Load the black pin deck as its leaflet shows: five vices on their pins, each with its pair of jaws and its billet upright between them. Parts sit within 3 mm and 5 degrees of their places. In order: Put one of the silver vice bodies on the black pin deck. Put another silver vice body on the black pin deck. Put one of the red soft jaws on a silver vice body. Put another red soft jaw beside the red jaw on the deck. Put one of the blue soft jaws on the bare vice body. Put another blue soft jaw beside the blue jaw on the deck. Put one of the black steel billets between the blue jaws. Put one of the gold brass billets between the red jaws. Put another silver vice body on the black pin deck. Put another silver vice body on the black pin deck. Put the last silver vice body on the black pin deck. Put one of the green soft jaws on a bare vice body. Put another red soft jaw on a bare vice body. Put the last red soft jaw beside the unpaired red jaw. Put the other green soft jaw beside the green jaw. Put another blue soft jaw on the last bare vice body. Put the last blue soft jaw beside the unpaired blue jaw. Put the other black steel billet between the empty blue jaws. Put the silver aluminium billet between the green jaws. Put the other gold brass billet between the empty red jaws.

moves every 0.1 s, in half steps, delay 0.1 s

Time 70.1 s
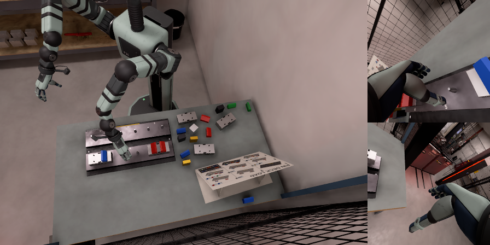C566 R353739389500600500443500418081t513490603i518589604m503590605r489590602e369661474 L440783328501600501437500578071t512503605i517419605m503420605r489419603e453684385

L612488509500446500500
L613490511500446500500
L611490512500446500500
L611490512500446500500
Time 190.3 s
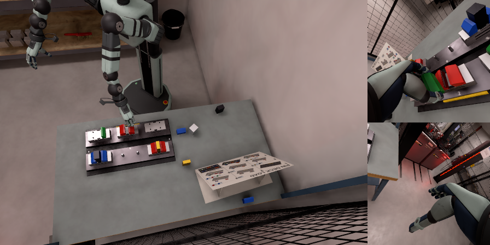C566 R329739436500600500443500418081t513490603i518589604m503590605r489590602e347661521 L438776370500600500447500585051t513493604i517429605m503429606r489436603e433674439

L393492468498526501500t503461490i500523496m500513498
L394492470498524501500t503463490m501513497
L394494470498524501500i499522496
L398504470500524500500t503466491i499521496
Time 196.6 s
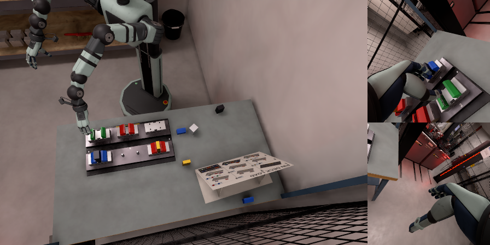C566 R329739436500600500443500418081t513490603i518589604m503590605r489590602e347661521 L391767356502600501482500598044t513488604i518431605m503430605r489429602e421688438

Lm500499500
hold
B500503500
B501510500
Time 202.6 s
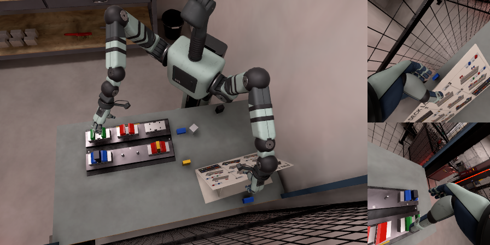C566 R424739348500600500443500418081t513490603i518589604m503590605r489590602e440661433 L585733286490592539476460589050t513492604i518430605m503429605r489429602e574655360

L609486522511498504500
L595490520511498504500
L575496516508498503500
L546506513
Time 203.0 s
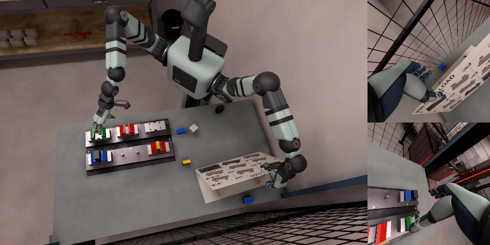C566 R424739348500600500443500418081t513490603i518589604m503590605r489590602e440661433 L607731290486588546476452584050t513492604i518430605m503429605r489429602e584658358

L521512507502500499500
L504508504502500499500
hold
hold
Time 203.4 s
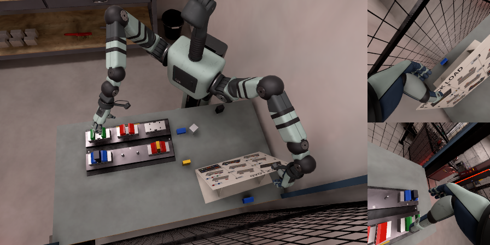C566 R424739348500600500443500418081t513490603i518589604m503590605r489590602e440661433 L614733291486586548475450583050t513492604i518430605m503429605r489429602e587660356

L500498504
B499499500
B493493501
B483483503
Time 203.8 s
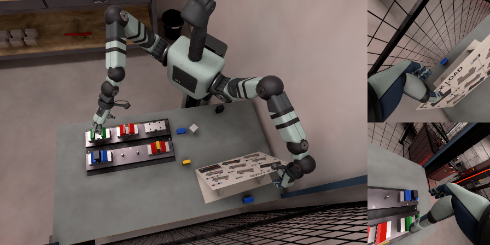C566 R424739348500600500443500418081t513490603i518589604m503590605r489590602e440661433 L614733291486586548475450583050t513492604i518430605m503429605r489429602e587660356

B474474505
B472473505
B477478504
B488488502
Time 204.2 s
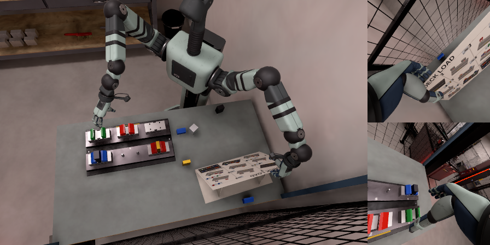C566 R422739360500600500444500417081t513490603i518589604m503590605r489590602e438661446 L613732305485587548474450583050t513492604i518430605m503429605r489429602e585659370

hold
hold
hold
hold
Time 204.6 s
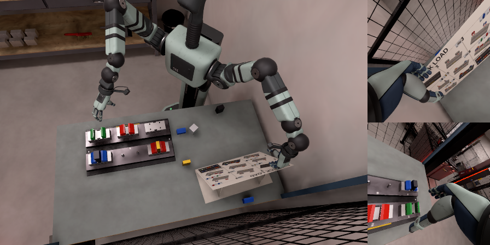C566 R422739363500600500444500417081t513490603i518589604m503590605r489590602e437661448 L613733310485587548474450583050t513492604i518430605m503429605r489429602e585660373

hold
hold
hold
hold
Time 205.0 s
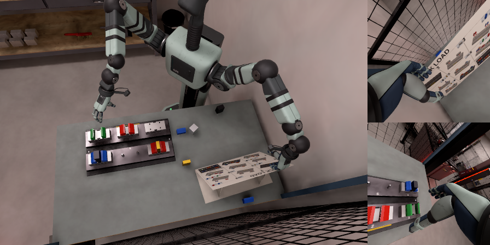C566 R422739364500600499444500417081t513490603i518589604m503590605r489590602e437661449 L613732310485587548474450583050t513492604i518430605m503429605r489429602e585659374

hold
hold
L497492499t500496500i500503500m500503500r500503500
L490486494t500494500i500505500m500505500r500505500
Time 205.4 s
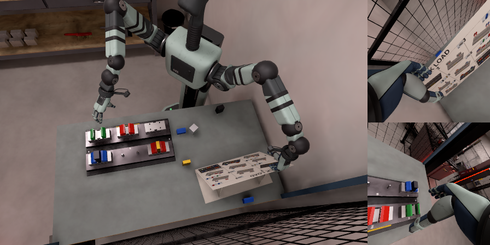C566 R422739363500600500444500417081t513490603i518589604m503590605r489590602e437661448 L613733309485586548474450582050t513492604i518430605m503429605r489429602e585660373

L478494473499496498500m500505500r500505500
L466510450500494496500t500495500i500505500m500505500r500505500
L456522428502494495500i500502500m500501500r500504500
L451528419503494496500t501484497i500509499m500505499
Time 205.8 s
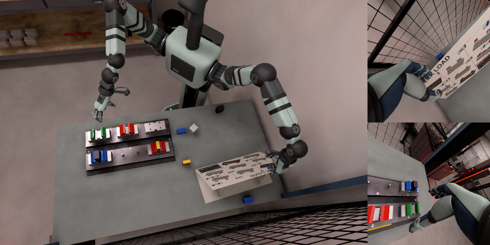C566 R422739364500600500444500417081t513490603i518589604m503590605r489590602e437661448 L609732303485587547472450582039t513487604i518435605m503435605r489434602e583662369

L456528430503494496500t500499500i500502500m500502500
L466524450501496497500t500491499i500506499m500504499
L480518477499498498500t499506501i500497500m500499500
L490516494m500499500
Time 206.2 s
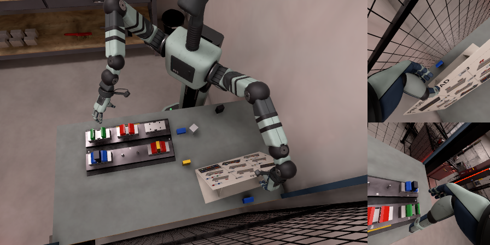C566 R422739363500600500444500417081t513490603i518589604m503590605r489590602e437661448 L600739287486586549467449580028t513480604i518440605m503438605r489437602e579671357

hold
hold
hold
hold
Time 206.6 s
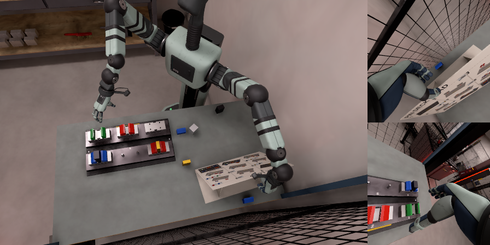C566 R422739364500600500444500417081t513490603i518589604m503590605r489590602e437661448 L599741286486586549467450580033t512483604i518437605m503437605r489437602e579673355

L499498503
L499504507t500497500i500503500m500503500r500503500
L497514513t500495500i500504500m500505500r500504500
L495524518r500504500
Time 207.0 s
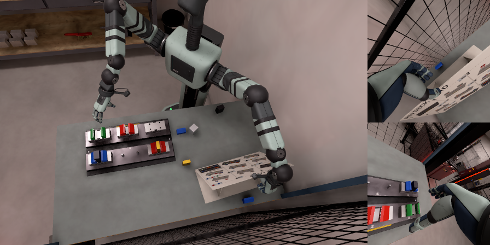C566 R422739363500600500444500417081t513490603i518589604m503590605r489590602e437661448 L599742286486586549467450580033t512483604i518438605m503438605r489437602e579673355

L495534522i500504500m500504500r500504500
L495536522t501492498i500504499
L496528520t500501500i500500501m500501500r500500501
L497516513t500499500i500499500r500501500
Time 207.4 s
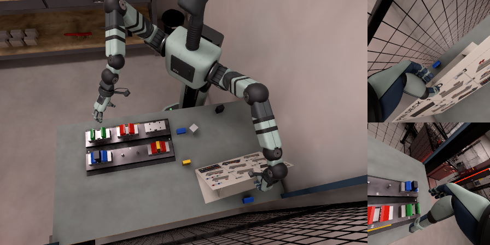C566 R422739363500600500444500417081t513490603i518589604m503590605r489590602e437661448 L598749290486586549467450580022t513478604i518443605m503443605r489442602e579672356

L497506508t501489497i500506499m500504499
Lt500501501i500501500m500500501
Lt500496500i500503500m500501500
Lt501490497i500506499m500503499r500505500
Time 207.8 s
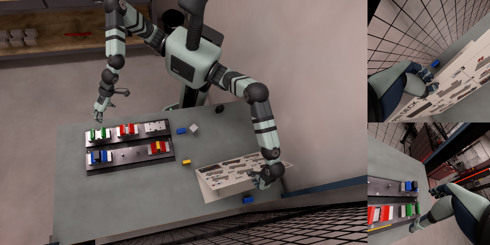C566 R422739363500600500444500417081t513490603i518589604m503590605r489590602e437661448 L598751291486586549467450580014t513472603i518446604m503445605r489443602e579671356

Lt503473488i499516494m500510496r500507500
Lt505467481i499521491m500512495
Lt504474484i499515493
L501498502499498498500t504477486i500517492m501508497r501506498
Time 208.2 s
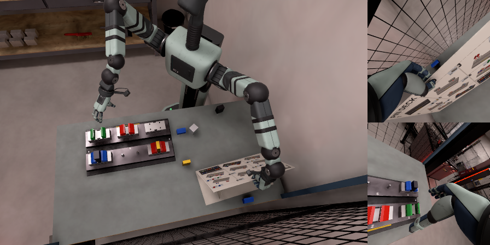C566 R422739363500600500444500417081t513490603i518589604m503590605r489590602e437661448 L597751291486586549467450580000t514462600i516452603m503450603r489448602e579671356

Lm501509497
L500498504500500500500t505476485i502518492
Lt504474484m500510496
L496498511i497518492
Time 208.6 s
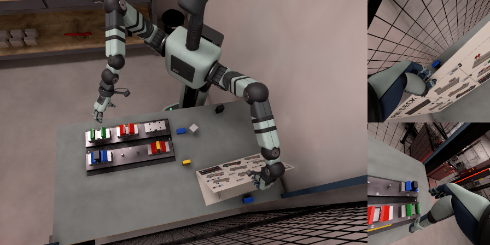C566 R422739363500600500444500417081t513490603i518589604m503590605r489590602e437661448 L598751291486587548466450580000t514462601i519453603m504451604r490450602e578671356

L495498521
L494498532
L490500543
L487500551t505473483i499519490m501510496
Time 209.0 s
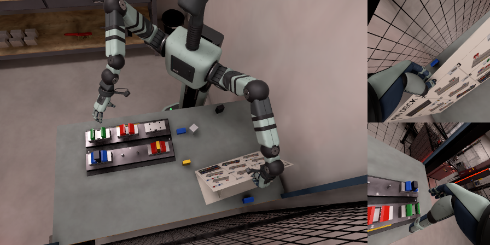C566 R422739363500600500444500417081t513490603i518589604m503590605r489590602e437661448 L597751294486587548466450580000t513462601i518453604m503452604r490450602e578669359

L488500553
L487498551
L487500551
L487500551
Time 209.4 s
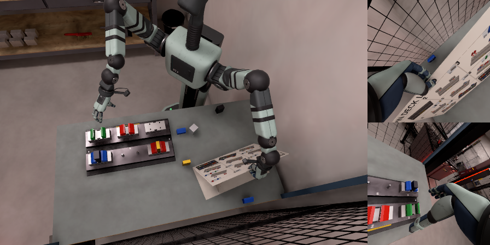C566 R422739363500600500444500417081t513490603i518589604m503590605r489590602e437661448 L595751304486587548466450580000t514462601i517453604m503452604r490451601e577663365

L487498551r500501500
L489500550
L489500550e477482525
L489500550e464482522
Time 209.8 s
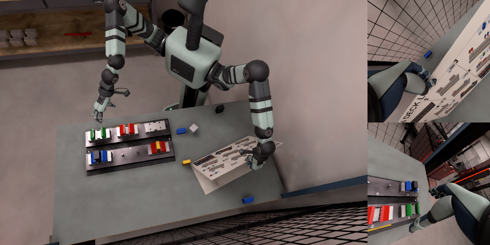C566 R422739363500600500444500417081t513490603i518589604m503590605r489590602e437661448 L592751314486587548466450580000t514462601i517453604m503453604r490452601e576658372

L487500551e461484521
L487500551e463486520
L488500553e461488521
L491500545e464492518
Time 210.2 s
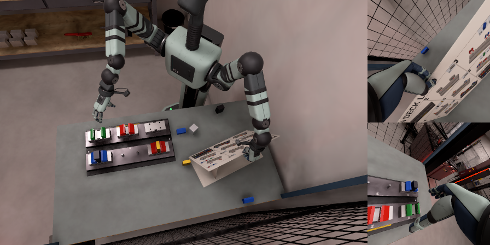C566 R422739363500600500444500417081t513490603i518589604m503590605r489590602e437661448 L590751324486587548466450580000t514462601i517453604m503453604r490452601e569654378

L493500535i499520489m501509495e471496510
L495500521e481498503
L498500510
L500500504t501485493i499511496m500505498
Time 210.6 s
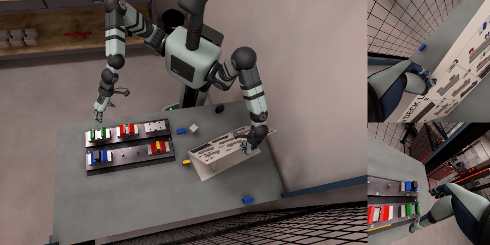C566 R422739363500600500444500417081t513490603i518589604m503590605r489590602e437661448 L588750331486587548466450580000t514462601i518453604m503453604r490452601e563653381

Lt499500500i499500500m499500500
Li499499500m500499500r500499500
Lt500500499
Lt500500499i500499500m500499500r500498500
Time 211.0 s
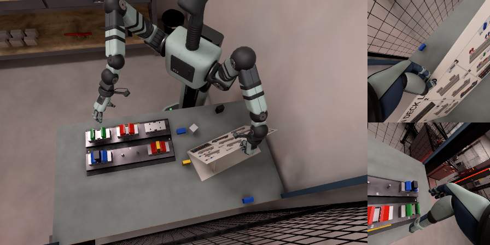C566 R422739363500600500444500417081t513490603i518589604m503590605r489590602e437661448 L588750331486587548466450580000t514464602i517451605m503452605r490452601e563653381

Lt500501500m500499500r500498500
Lt500505500i500495500m500495500r500495500
Lt499510502i500492500m500494500r500494501
Lt499511502
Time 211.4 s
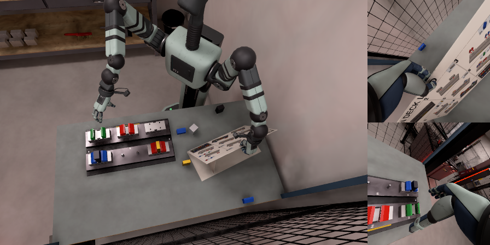C566 R422739363500600500444500417081t513490603i518589604m503590605r489590602e437661448 L588751331486586548466450580006t514467602i517449605m503449605r490448601e563653381

Li500497501
L502492499t499507502i500497501m501496501r500496500
L502484495t500508501i500495500m501493500r500493500e490502498
L505472487t500507501i500494500m500493500r500493500e483502497
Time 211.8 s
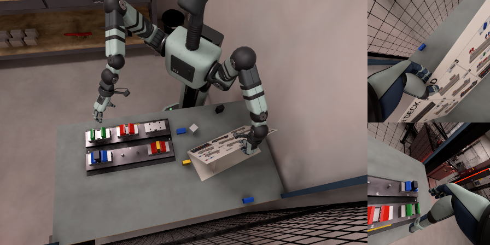C566 R422739363500600500444500417081t513490603i518589604m503590605r489590602e437661448 L588750331486586548466450580022t513478604i517442605m503444605r490443602e563653381

L508458480t500505500i500496500m500495500e481502494
L508456480e484502495
L505468487e488504495
L502482495e493504495
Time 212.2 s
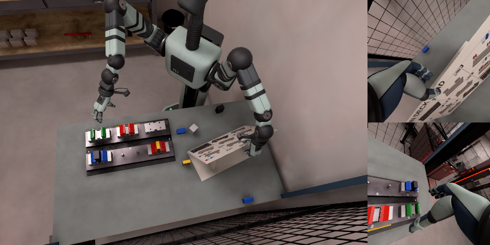C566 R422739363500600500444500417081t513490603i518589604m503590605r489590602e437661448 L589742326486587548466450580033t513483604i517438605m503438605r490437602e559653380

L502492499
hold
hold
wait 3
L498500505
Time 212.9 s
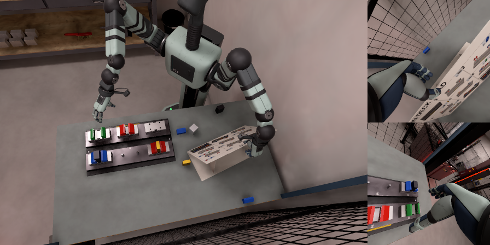C566 R422739363500600500444500417081t513490603i518589604m503590605r489590602e437661448 L590741325486586548466450580033t513483604i517438605m503437605r490437602e559653380

hold
hold
hold
L499492503t500504500i500497500m500497500r500497500
L499484503t500507500i500493500m500493500r500493500e489500501
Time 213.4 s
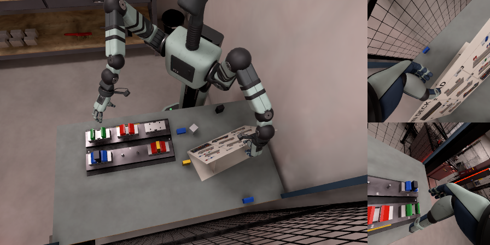C566 R422739363500600500444500417081t513490603i518589604m503590605r489590602e437661448 L589741326486586548466450580033t513484604i517438605m503437605r490437602e558653380

L499476503t500510500i500490500m500490500r500490500e482502500
L500472504t500511500i500489500m500489500r500489500
L500476504t500512500i500489500m500489500r500488500
L502482504t500510500i500491500m500491500
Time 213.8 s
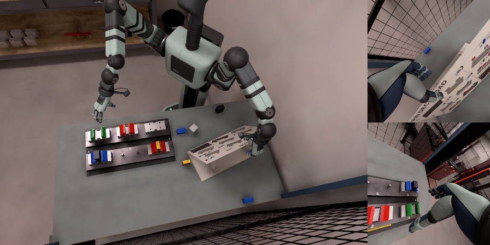C566 R422739363500600500444500417081t513490603i518589604m503590605r489590602e437661448 L589736326486586548466450580055t512494604i517426606m503426605r490426602e556653381

L502490504t500506500
L501496502
hold
hold
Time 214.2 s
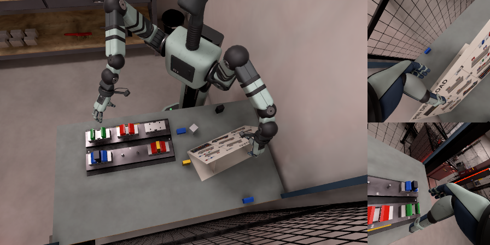C566 R422739363500600500444500417081t513490603i518589604m503590605r489590602e437661448 L589735326486587548466450580070t512502604i517419606m503419605r490420602e556653382

B500500499
B506505489
B517512471
B526519455
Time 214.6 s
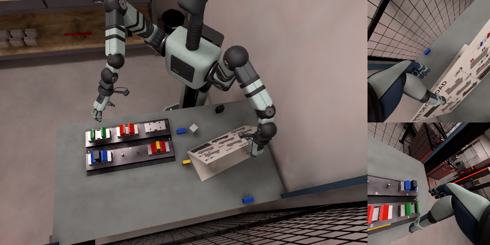C566 R420738365500600499442499418081t513490603i518589604m503590605r489590602e437661448 L587734324487587548468450581070t512502604i517419606m503419605r490420602e556653381

B530521449
B526519456
B518512471
hold
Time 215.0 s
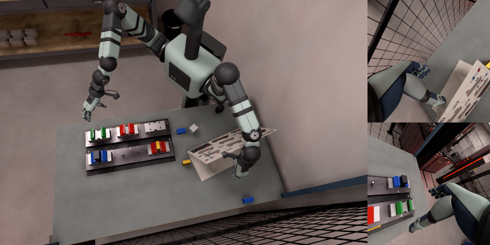C566 R409740363500600501432501427081t513490603i518589604m503590605r489590602e437661446 L568736300494586551479449584070t512502604i517419606m503419605r490419602e546653364

hold
hold
hold
hold
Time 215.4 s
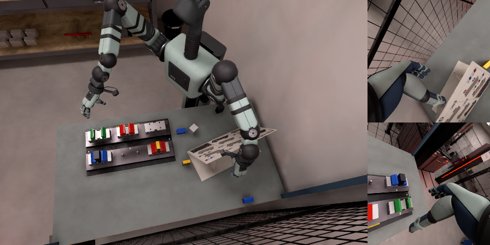C566 R409738368500600499431499427081t513490603i518589604m503590605r489590602e438661448 L568734303494587549480451585070t512502604i517419606m503419605r490419602e544652363

hold
hold
hold
hold
